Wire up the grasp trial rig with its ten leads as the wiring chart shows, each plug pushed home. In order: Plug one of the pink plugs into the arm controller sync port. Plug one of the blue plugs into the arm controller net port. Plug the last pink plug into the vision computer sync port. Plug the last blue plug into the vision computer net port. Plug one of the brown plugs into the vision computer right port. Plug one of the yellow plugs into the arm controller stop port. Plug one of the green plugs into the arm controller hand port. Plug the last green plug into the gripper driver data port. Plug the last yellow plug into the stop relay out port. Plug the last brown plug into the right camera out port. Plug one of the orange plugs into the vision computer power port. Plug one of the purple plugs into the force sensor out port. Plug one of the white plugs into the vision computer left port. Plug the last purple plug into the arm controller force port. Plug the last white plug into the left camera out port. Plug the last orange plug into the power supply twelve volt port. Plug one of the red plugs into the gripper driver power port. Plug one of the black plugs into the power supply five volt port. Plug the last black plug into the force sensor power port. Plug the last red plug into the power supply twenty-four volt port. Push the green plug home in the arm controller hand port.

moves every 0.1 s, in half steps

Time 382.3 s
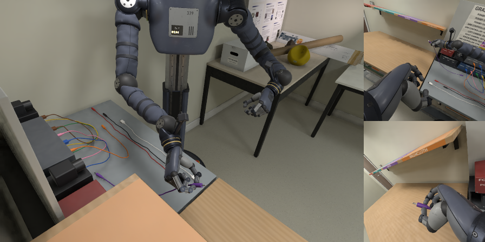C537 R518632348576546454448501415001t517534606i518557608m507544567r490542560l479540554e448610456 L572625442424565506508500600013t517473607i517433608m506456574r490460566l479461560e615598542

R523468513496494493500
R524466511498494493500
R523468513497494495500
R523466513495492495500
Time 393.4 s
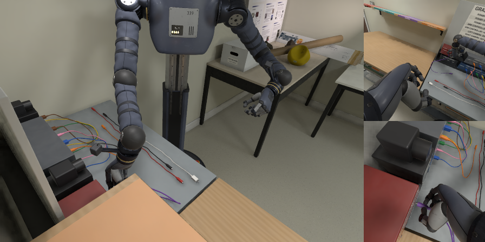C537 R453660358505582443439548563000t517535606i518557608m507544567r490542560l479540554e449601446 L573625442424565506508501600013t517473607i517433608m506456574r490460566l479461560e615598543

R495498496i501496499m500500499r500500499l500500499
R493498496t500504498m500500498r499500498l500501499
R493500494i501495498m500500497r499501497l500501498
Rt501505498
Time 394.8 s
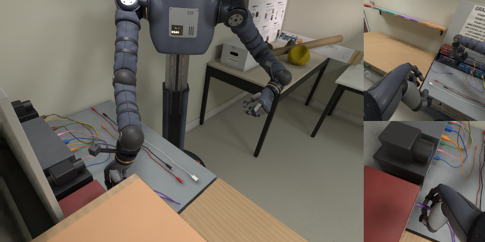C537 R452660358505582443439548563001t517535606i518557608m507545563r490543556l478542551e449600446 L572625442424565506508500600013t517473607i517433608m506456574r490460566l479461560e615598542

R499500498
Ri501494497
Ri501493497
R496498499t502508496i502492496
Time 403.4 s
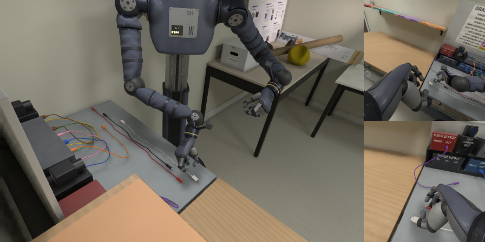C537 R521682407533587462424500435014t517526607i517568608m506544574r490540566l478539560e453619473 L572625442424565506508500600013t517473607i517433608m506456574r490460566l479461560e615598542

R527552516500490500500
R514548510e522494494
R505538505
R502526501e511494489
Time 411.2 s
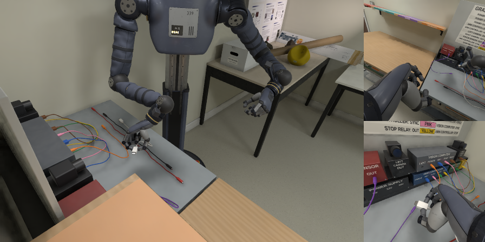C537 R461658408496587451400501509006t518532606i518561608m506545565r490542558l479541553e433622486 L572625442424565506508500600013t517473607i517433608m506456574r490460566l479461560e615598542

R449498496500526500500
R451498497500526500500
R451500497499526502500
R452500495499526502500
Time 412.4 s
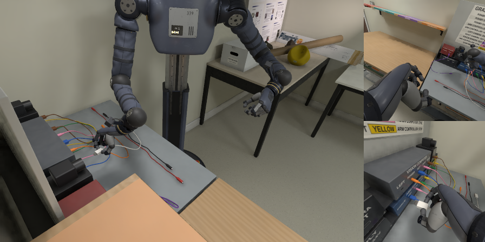C537 R427659404470587461421500561006t518532606i518561608m506545565r490542558l479541553e435622482 L572625442424565506508500600013t517473607i517433608m506456574r490460566l479461560e615598542

R451506482502516501500
R457506482502510501500
R465506484502508501500
R472504488502506499500
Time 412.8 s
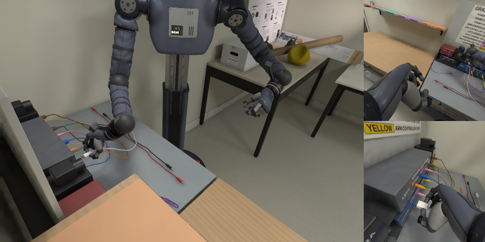C537 R417660401466588466427499569006t518532606i518561608m506545565r490542558l479541553e434620477 L572625442424565506508500600013t517473607i517433608m506456574r490460566l479461560e615598542

R480502490
R489500495500502500500
hold
hold
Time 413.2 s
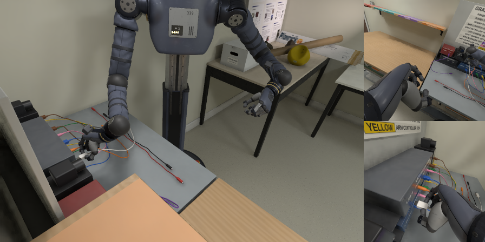C537 R415661399466588467429499570006t518532606i518561608m506545565r490542558l479541553e433619475 L572625442424565506508500600013t517473607i517433608m506456574r490460566l479461560e615598542

Rt499501499m500499501
hold
hold
R501500498
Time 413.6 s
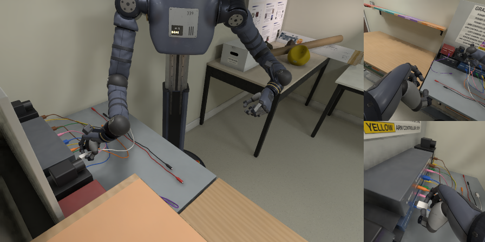C537 R415661400466588467429499570005t518532606i518561608m506544566r490542558l479541553e433619475 L572625442424565506508500600013t517473607i517433608m506456574r490460566l479461560e615598542

R499500498502498501500
R497498495504498499500
R495496495
R495496495502500499500
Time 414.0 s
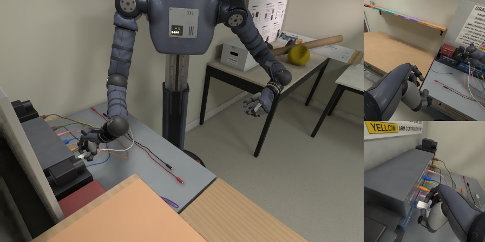C537 R414660398467589468428498569005t518532606i518561608m506544566r490542558l479541553e433618474 L572625442424565506508500600013t517473607i517433608m506456574r490460566l479461560e615598542

R495496495504498499500
R495496495
R497498497502500499500
hold
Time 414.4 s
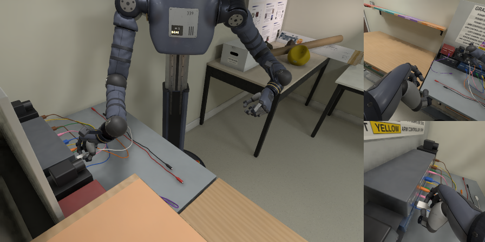C537 R413660398468590470428497569005t518532606i518561608m506544566r490542558l479541553e433618472 L572625442424565506508500600013t517473607i517433608m506456574r490460566l479461560e615598542

hold
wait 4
R498500499
R496500499
R494498498
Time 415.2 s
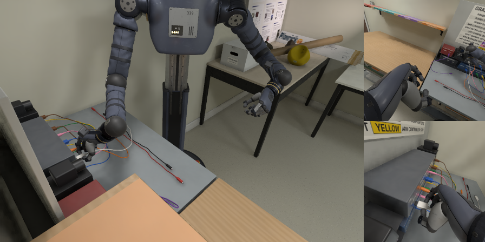C537 R413660398468590470428496569005t518532606i518561608m506544566r490542558l479541553e433618472 L572625442424565506508500600013t517473607i517433608m506456574r490460566l479461560e615598542

R497498497e508502500
R497498497
R499500498e512502501
R497500497
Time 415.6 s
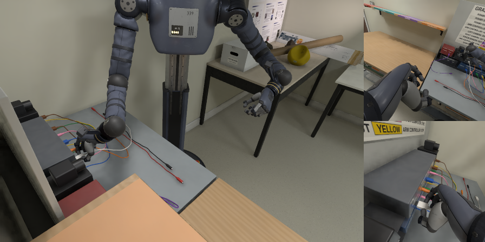C537 R412660397468590470428497569005t517532606i518561608m506544566r490542558l479541553e434618472 L572625442424565506508501600013t517473607i517433608m506456574r490460566l479461560e615598542

R499502498
R497502497
R497500497
R495500495t499502499i501495497
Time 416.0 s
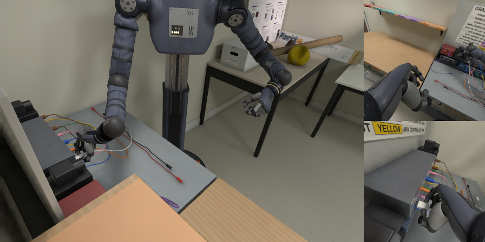C537 R412660397468590470428497569005t517532606i518561608m506544566r490542558l479541553e435618472 L572625442424565506508500600013t517473607i517433608m506456574r490460566l479461560e615598542

Rt500503499i501494497m500501499r500501499
R500500500t500504498i501493496m500501498l500501499
Rr500501498
Rm500500498l500501499
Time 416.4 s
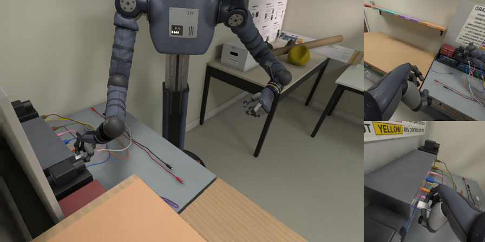C537 R412660396468590470428497569006t517532606i518561608m506545564r490543557l478542552e435618472 L572625442424565506508500600013t517473607i517433608m506456574r490460566l479461560e615598542

Rl500500499
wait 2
Rt500503499i501494497
R498502499t501504498i502492496
Rt501505498
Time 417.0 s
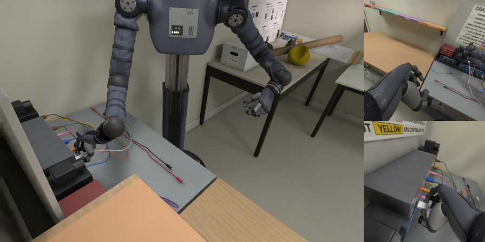C537 R412660397468590470428496569006t517532606i518561608m506545563r490543556l478542551e435618472 L572625442424565506508500600013t517473607i517433608m506456574r490460566l479461560e615598542

hold
Rt500507497i501490495
R497500497t501509496i502489494
Rt501510495i502488493
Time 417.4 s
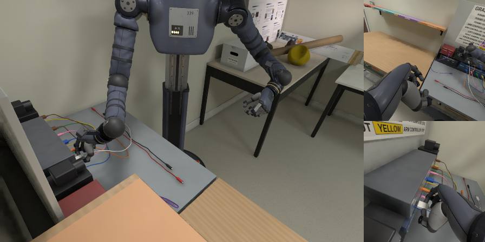C537 R412660397468590471428496569005t517532606i519561608m506545563r490543556l478542551e435618472 L572625442424565506508501600013t517473607i517433608m506456574r490460566l479461560e615598542

Rt501509496i502489494r500501499
Rt501510495i501488493
R497500497t502512494i502486492
R497500497t502513493i503485491
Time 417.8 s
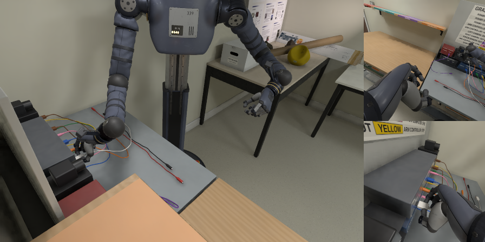C537 R412660396468590470428496569005t517532606i518560608m506545563r490544556l478542551e435618472 L572625442424565506508500600013t517473607i517433608m506456574r490460566l479461560e615598543

Rt502514493i503484491
R495500496
Rt502513494
hold
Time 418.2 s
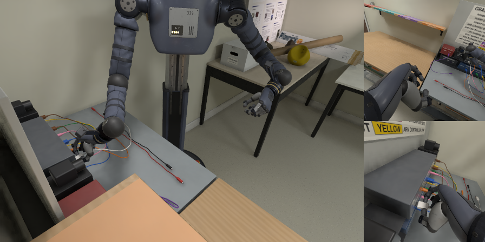C537 R411660397468590471428496569004t517533606i521560608m506545563r490544556l478542551e435618472 L572625442424565506508501600013t517473607i517433608m506456574r490460566l479461560e615598542

hold
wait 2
R496500493
R494500490
Rt504513494
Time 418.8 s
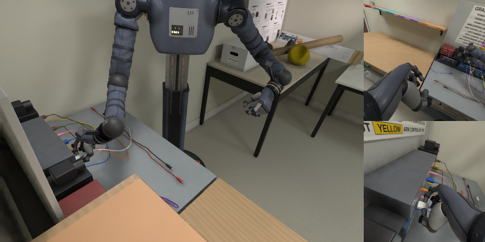C537 R411660397467590471428496569004t516533606i521560608m506545563r490544556l478542551e435618471 L573625442424565506508501600013t517473607i517433608m506456574r490460566l479461560e615598542

R494500490
R493500488
hold
R492498490
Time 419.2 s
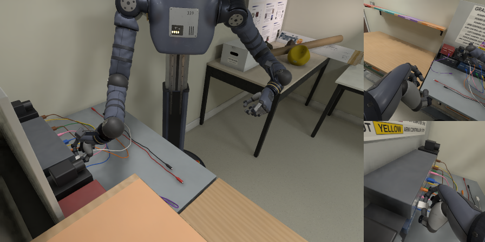C537 R411660396467590471428496569004t517533606i521560608m506545563r490544556l478542551e435617471 L573625442424565506508501600013t517473607i517433608m506456574r490460566l479461560e615598543

R491500489
R491500487
R491500487
R491500487
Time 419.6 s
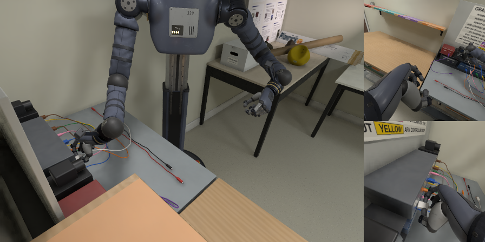C537 R411660396467590471428496569004t517533606i521560608m506545563r490544556l478542551e435617471 L573625442424565506508501600013t517473607i517433608m506456574r490460566l479461560e615598543

R491500487
R489500487
Rt505513494i500484490
R488500484
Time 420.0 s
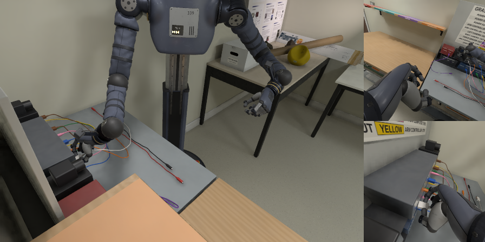C537 R411660395468590470428497569004t517533606i520560608m506545563r490544556l478542551e435617471 L573625442424565506508501600013t517473607i517433608m506456574r490460566l479461560e615598543

hold
hold
Rt505513493i502485491
hold
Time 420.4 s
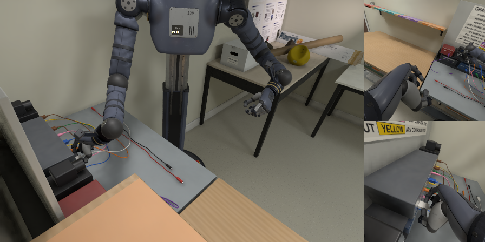C537 R411660395468590471427496569004t518533606i520560608m506545563r490544556l478542551e435617470 L573625442424565506508501600013t517473607i517433608m506456574r490460566l479461560e615598543

hold
R491498494
R495498496
R498498499
R503498503
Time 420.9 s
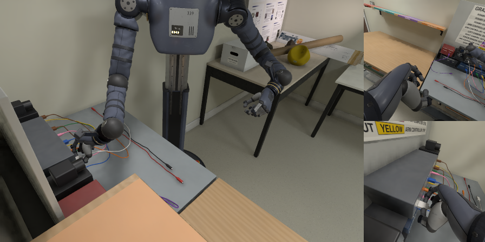C537 R411660395467590470428496569005t519533606i521560608m506545563r490544556l478542551e435617471 L572625442424565506508500600013t517473607i517433608m506456574r490460566l479461560e615598542

R505500505
R505500505
Rt502509496i499488493
Rt502510495i500487492
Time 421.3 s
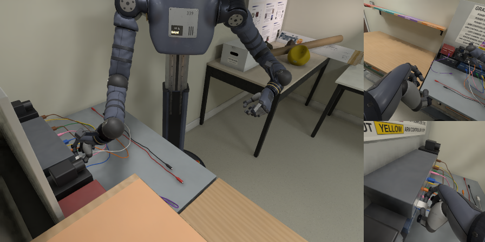C537 R411660396467590470428496569005t521532606i520560608m506545563r490544556l478542551e435618471 L572625442424565506508500600013t517473607i517433608m506456574r490460566l479461560e615598542

Rt502512494i501486491
Rt502514493
Rt500512494
Rt500514493i499484489
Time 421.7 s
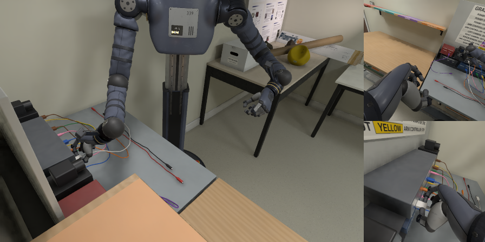C537 R411660396468590471428496569005t522532606i522560608m506545563r490544556l478542551e435618472 L572625442424565506508500600013t517473607i517433608m506456574r490460566l479461560e615598542

R502498499
hold
Ri500485490
hold
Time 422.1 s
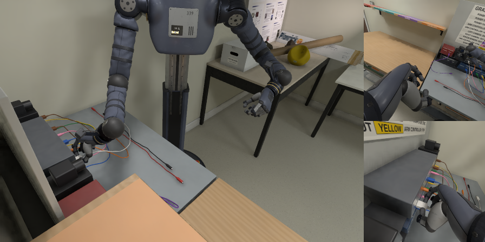C537 R411660396468590471428496569005t521532606i521560608m506545563r490544556l478542551e435618471 L572625442424565506508500600013t517473607i517433608m506456574r490460566l479461560e615598542

hold
R504498501
Ri499484489
R504498501
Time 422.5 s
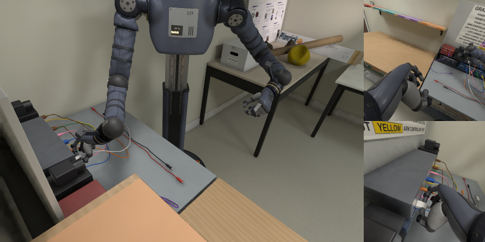C537 R411660396468590470428497569005t521532606i522560608m506545563r490544556l478542551e435618472 L572625442424565506508500600013t517473607i517433608m506456574r490460566l479461560e615598542

hold
Ri502486491
hold
hold
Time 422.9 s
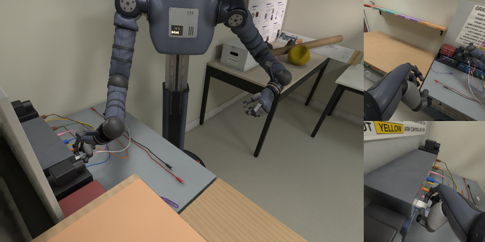C537 R412660396468590471428496569005t522532607i521560608m506545563r490544556l478542551e435618472 L572625442424565506508500600013t517473607i517433608m506456574r490460566l479461560e615598542

hold
Ri500485490
hold
hold
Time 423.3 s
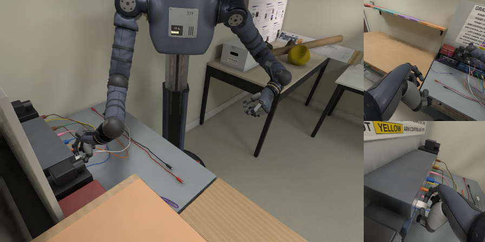C537 R412660396468590470428497569005t522532607i520560608m506545563r490544556l478542551e435618472 L572625442424565506508500600013t517473607i517433608m506456574r490460566l479461560e615598542

Rt500512495i500487492
R502500501t500505498i500494497
R501500502t500499500i501500500
Rt500498500i501502500
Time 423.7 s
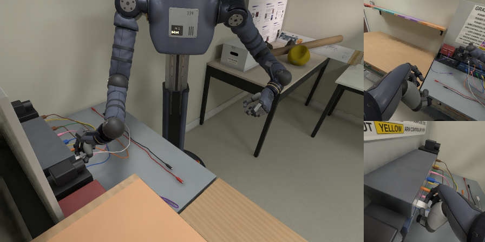C537 R412660396468590470427497569006t522531607i519560608m506545563r490544556l478542551e435618471 L572625442424565506508500600013t517473607i517433608m506456574r490460566l479461560e615598543

Rt500497500i501503500
Rt500496500i501504500
Rt498494500i500507500m500499504r500498503l500499503
Rt497497500i499506500m500498507r500499503
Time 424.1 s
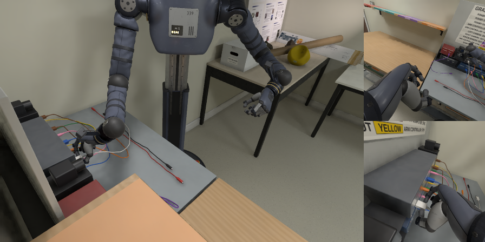C537 R412660396468590470428496569013t521526607i520565608m506544564r490543556l478541551e435618472 L572625442424565506508500600013t517473607i517433608m506456574r490460566l479461560e615598543

Rt496499499i498503499m500498507r500498506l501498506
R501494502m500500506r500499504
R507486506m500501505l500500503
R515478512500498500500r500500502l500500502
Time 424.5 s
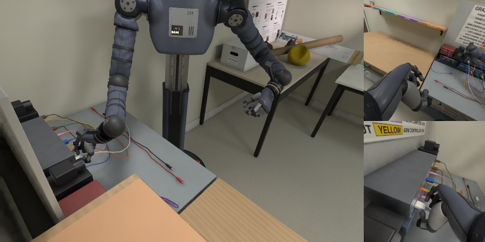C537 R412659397468590470428497569015t517525606i518568607m506543572r490541562l478539557e435618472 L572625442424565506508500600013t517473607i517433608m506456574r490460566l479461560e615598542

R524472517498494501500r500500502
R535470522496488501500r500500502
R548474530493478502500r500500502l501500501
R556480532491470504500e487516556
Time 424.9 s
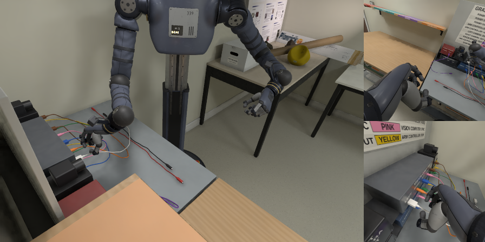C537 R420652401470588464421498561015t517525606i518568607m506544574r490541564l478539559e435621479 L572625442424565506508500600013t517473607i517433608m506456574r490460566l479461560e615598542

R556486530489468503500
R552490529489468503500r500499501
R548492528489466503500e500512562
R545492527489466501500
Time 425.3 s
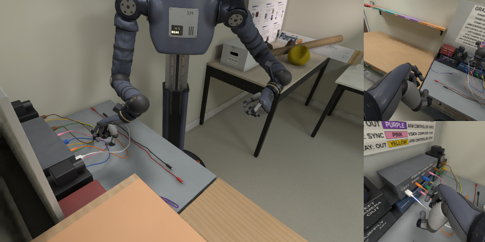C537 R432650407479584451408500540015t517525606i518568607m506544574r490540566l479539559e433624492 L572625442424565506508500600013t517473607i517433608m506456574r490460566l479461560e615598542

R542494528489466501500e495506563
R538494527491466502500e499504566
R536492527492466500500
R534492526492466500500
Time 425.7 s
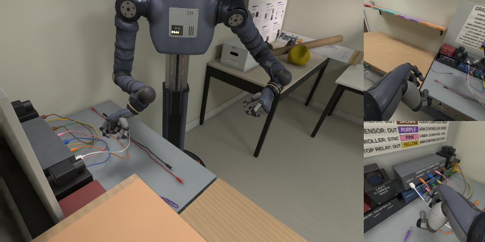C537 R442648413493580441401502515015t517525606i518568607m506544574r490540566l479539559e431624506 L572625442424565506508500600013t517473607i517433608m506456574r490460566l479461560e615598542

R532496527490466497500
R532500527490466497500
R530500525492466498500
R531498523492466498500
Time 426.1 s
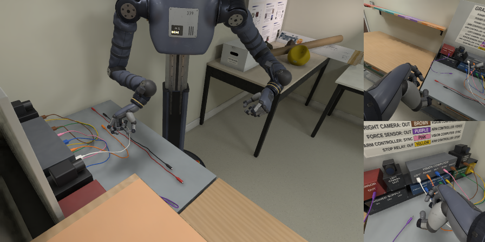C537 R449647419509577436401503489015t517525606i518568607m506544574r490540566l479539559e422621516 L572625442424565506508500600013t517473607i517433608m506456574r490460566l479461560e615598542

R532496521492466498500
R530496521492466500500
R529496522492466500500
R529496522490466497500e448470517
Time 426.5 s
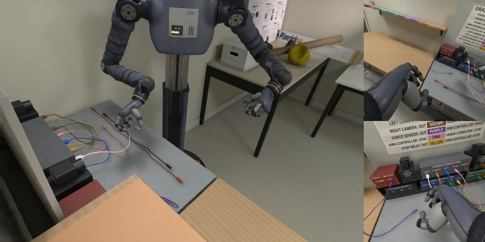C537 R457646424526573437407502464015t517525606i518568607m506544574r490540566l479539559e413616522 L572625442424565506508500600013t517473607i517433608m506456574r490460566l479461560e615598542

R529496522491466495500
R527496524493466496500
R524498527494466498500
R520496526493466496500e444460499
